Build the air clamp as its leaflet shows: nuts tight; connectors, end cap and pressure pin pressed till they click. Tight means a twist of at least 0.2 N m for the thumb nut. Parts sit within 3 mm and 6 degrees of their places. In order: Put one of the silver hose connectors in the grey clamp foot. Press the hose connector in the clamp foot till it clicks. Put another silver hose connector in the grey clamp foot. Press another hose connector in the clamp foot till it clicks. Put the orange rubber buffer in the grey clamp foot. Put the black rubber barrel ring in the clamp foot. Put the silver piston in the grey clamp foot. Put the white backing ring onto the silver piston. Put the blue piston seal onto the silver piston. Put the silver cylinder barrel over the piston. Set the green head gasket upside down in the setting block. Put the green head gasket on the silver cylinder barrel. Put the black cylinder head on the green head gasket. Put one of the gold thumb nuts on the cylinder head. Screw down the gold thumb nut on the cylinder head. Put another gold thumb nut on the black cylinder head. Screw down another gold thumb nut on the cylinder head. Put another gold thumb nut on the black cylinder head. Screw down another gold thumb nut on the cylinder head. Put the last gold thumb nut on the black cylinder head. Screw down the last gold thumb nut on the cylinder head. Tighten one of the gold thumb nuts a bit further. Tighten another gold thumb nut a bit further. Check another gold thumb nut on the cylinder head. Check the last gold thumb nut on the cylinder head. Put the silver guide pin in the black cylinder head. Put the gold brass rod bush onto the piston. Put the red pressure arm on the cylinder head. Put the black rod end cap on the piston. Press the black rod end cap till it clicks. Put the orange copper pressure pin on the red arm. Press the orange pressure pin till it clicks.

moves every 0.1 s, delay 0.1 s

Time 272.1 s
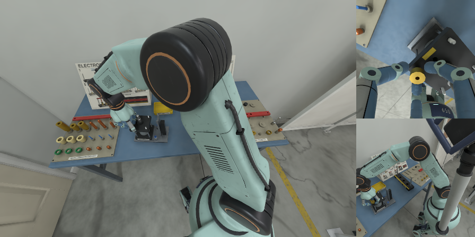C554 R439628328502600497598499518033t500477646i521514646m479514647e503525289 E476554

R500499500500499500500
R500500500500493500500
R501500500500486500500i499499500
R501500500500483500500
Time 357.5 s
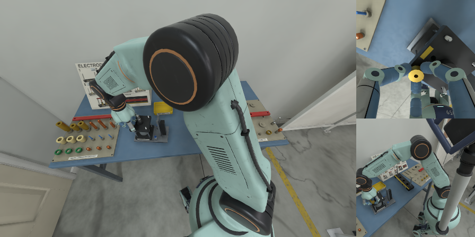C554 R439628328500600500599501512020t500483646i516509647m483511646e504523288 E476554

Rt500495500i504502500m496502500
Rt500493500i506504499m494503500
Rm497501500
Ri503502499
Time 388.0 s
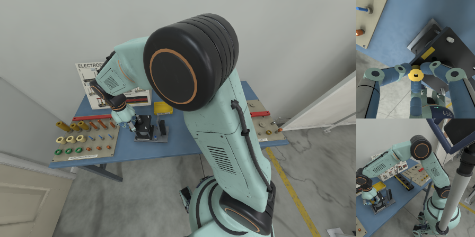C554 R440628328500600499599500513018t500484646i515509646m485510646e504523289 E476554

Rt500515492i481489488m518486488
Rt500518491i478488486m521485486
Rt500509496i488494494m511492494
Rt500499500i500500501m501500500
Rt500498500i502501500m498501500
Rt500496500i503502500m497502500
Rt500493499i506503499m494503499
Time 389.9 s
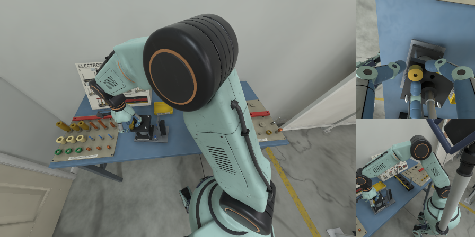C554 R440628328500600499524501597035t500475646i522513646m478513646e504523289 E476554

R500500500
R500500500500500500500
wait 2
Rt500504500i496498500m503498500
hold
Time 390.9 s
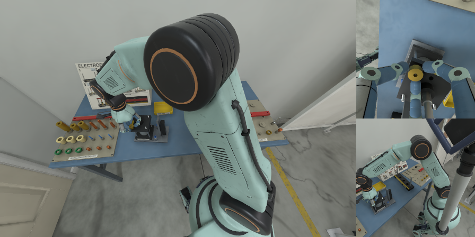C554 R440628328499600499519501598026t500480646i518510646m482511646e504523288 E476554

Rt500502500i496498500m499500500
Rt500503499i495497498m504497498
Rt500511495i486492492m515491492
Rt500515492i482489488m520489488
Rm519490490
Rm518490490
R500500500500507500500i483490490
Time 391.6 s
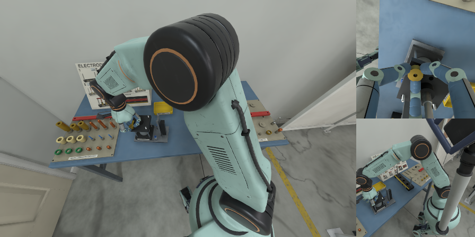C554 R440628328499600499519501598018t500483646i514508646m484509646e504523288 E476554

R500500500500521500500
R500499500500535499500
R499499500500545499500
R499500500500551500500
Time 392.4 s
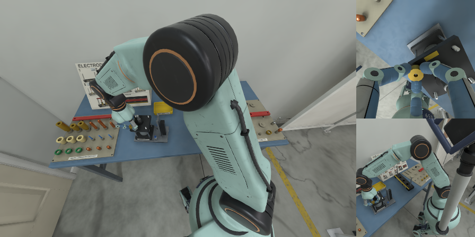C554 R439628328500600499595500533018t500484645i515508646m485510646e504523289 E476554

R499499500500510500500
hold
hold
Rt500514493i480490488m518487489
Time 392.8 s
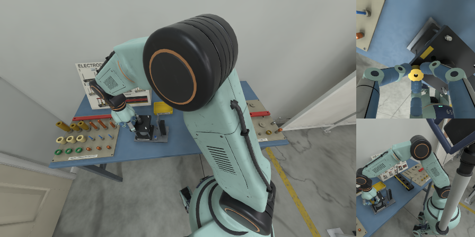C554 R439628328500600500599500512018t500484646i515508646m485510646e504523289 E476554

Rt500505498i493496497m506495497
Rt500499500i501500500m499500500
Rt500497500i502501500m497501500
Rt500495500i504502500m496502500
Rt500493500i506504500m494502500
hold
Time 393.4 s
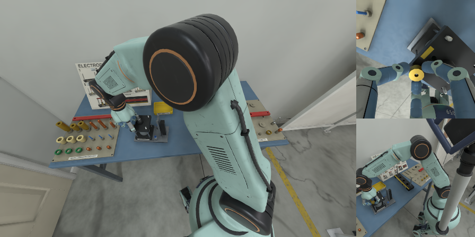C554 R439628328500600500599500512027t500479646i519510646m481512646e504523289 E476554

Rt500497501i503502500m497500500
R500500500500496500500
R500500500500477500500t500499500
R500500500500456500500t500499500
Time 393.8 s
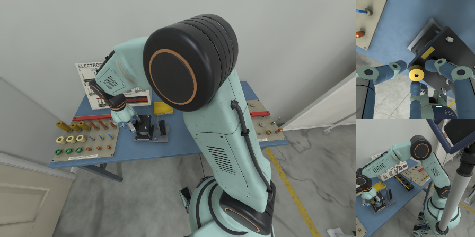C554 R439628328500600500598500519035t500475647i522513647m478513646e504523289 E476554

R501501500500447500500
R501501499500446500500
R500500499500445501500
R500500500500448501500
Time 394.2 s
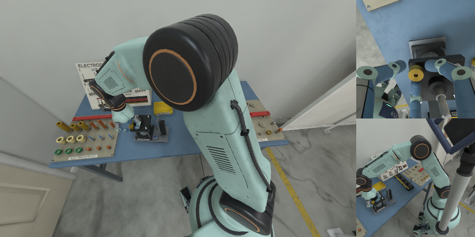C554 R439628328500600500555500583035t500474647i522513647m477513646e504523288 E476554

R500500500500468500500
R500500500500489500500
hold
hold
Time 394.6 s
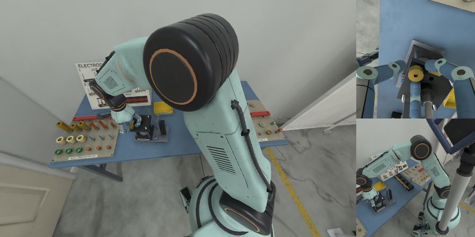C554 R439628328499600499519501598035t500474647i522513647m477513646e504523288 E476554

Rt500505500i496498500m504498500
hold
Rt500505500i496498500m504498500
Rt500505500i496498500m504498500
Rt500505500i496498500m504498500
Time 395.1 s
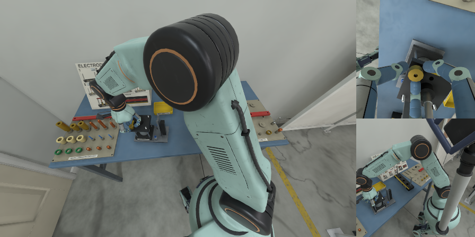C554 R439628328499600499519501598026t500480647i519511647m481511646e504523288 E476554

Rt500505500i496498500m502499500
Rt500500499i495497500m499500500
Rt500508496i490494495m510494495
R500500501500502500500t500514493i483490490m519489490
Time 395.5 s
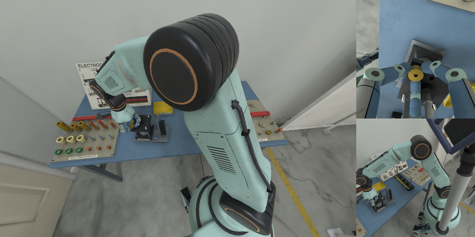C554 R439628328499600499519501598021t500483646i515509647m482510647e504523288 E476554

R500500501500514500500t500516493i482490488m521489489
R500499500500528500500t500515493m520490489
R500499500500540500500m518489489
R500500500500548500500
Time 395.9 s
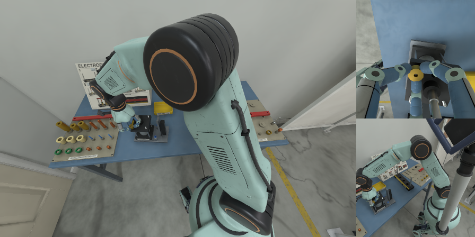C554 R439628328499600499547501588018t500484646i516507646m485511646e504523289 E476554

R500500500500552499500t500515492i480491488m518486489
R500499500500551499500t500517491i477490486m520485487
R500499500500542500500t500519490i474489484m522483485
R500499500500530500500t500520489i473489483m523482484
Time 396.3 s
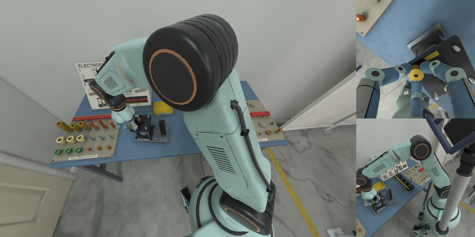C554 R440628328500600500595500533018t500484646i516507646m485510646e504523288 E476554

R500499500500516500500t500514493i479492489m516486490
R500499500500505500500i480493489m515486490
R500499500500501500500t500515493i479492488m517485489
Rt500517491i476491486m519484487
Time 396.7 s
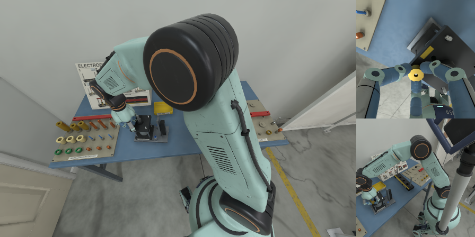C554 R440628328500600500599500512018t500484646i515508646m485510646e504523288 E476554

Rt500514493i481492489m516487490
Rt500505498i493497497m506496497
Rt500499500i501500500m499501500
Rt500497500i503501500m497502500
Rt500495500i504502500m496502500
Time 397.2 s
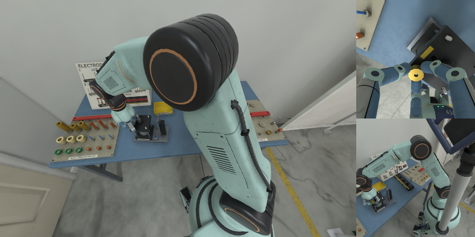C554 R440628328500600500599500512022t500482646i517509647m483511647e504523289 E476554

Rt500492500i506504500m494503500
Ri504504500m496501500
hold
R500500500500496500500t500499500
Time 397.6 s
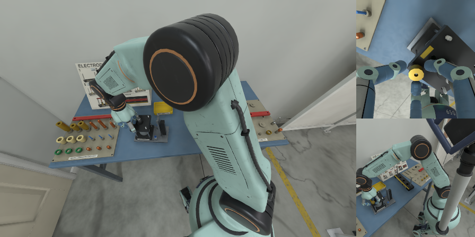C554 R439628328500600500599500512035t500475646i522512647m478513646e504523288 E476554

R500500499500477500500
R500500499500456500500
R500500500500447500500
R500500501500446500500
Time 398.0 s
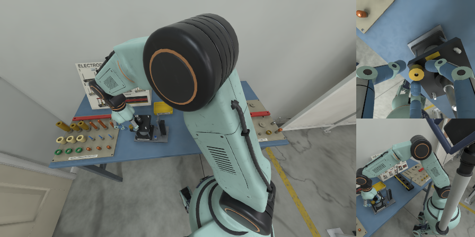C554 R439628328500600500584500554035t500474646i522513647m478513646e504523288 E476554

R500501500500445501500
R500501500500448501500
R500500500500469500500
R500500500500489500500
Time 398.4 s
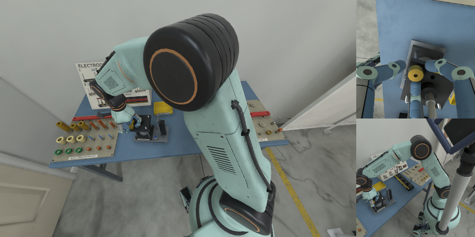C554 R439628328499600500523501597035t500474646i522513647m478513646e504523288 E476554

hold
hold
Rt500505500i496497500m504498500
hold
Rt500505500i496497500m504498500
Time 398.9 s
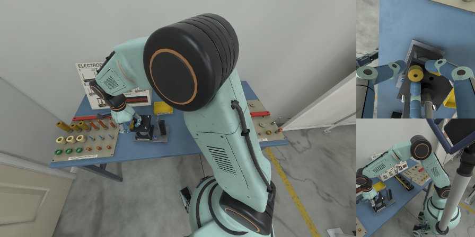C554 R439628328499600499519501598034t500475646i522513647m479513646e504523288 E476554

Rt500505500i495498500m504497500
Rt500505500i495498500m504497500
Rt500505500i495498500m500499500
Rt500501499i498499499m502499499
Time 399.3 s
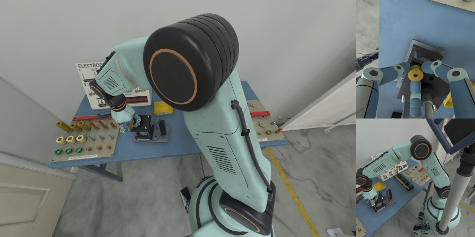C554 R439628328499600499520501598022t500482647i516510647m482510647e504523288 E476554

Rt500508496i489493494m512493494
R500500500500502500500t500515492i482489488m521488488
R500500500500514500500i481489488
R499499500500528500500i482490489
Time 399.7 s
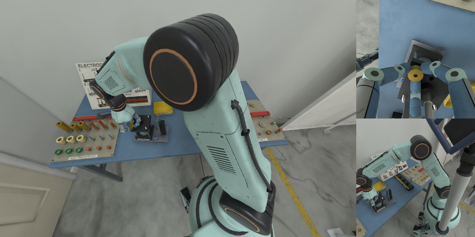C554 R439628328499600499521501598019t500483646i515508646m483509646e504523288 E476554

R499499500500540500500
R499499500500549500500i481492489
R499498500500553500500t500515492i478491487m520485487
R500498500500551500500t500517491i475490485m522483485
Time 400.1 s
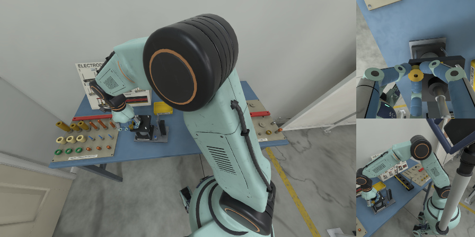C554 R439629328500600500570501572019t500484646i516507646m485511646e504523288 E476554

R500499500500542500500t500519490i473489483m524482483
R500499500500530500500m523482483
R500499500500516500500t500514493i479493489m516485489
Rt500513493i480494489
